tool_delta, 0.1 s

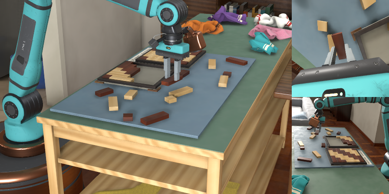R 86 541 1517, 0 100 -1, -79 1 62, 29. Camera 612, 0 38 93, 100 1 0

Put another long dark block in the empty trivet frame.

R487574499499499491472
